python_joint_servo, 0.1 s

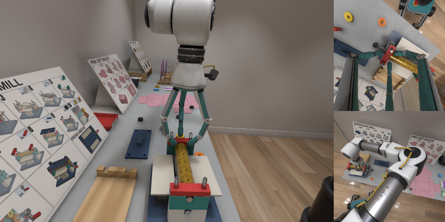R joints 86 55 -108 106 -100 70 162, 444 -224 121, 1 -1 -100, 32 95 0, 38, tips 0 -29 199, 20 12 199, -20 12 199. Torso joints 461. Base. Camera 633 127 364, -34 -86 -38, -93 35 5
arm.servo_j([1.500, 0.967, -1.890, 1.847, -1.739, 1.219, 2.820])
arm.gripper.move(0.038)
arm.move_thumb(0.000, -0.029, 0.199)
arm.move_index(0.020, 0.012, 0.199)
arm.move_middle(-0.020, 0.012, 0.199)
torso.move(0.461)
base.move(0.000, 0.000, 0.000)

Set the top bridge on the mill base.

arm.gripper.move(0.049)
arm.move_thumb(0.000, -0.031, 0.199)
arm.move_index(0.026, 0.015, 0.199)
arm.move_middle(-0.027, 0.015, 0.199)
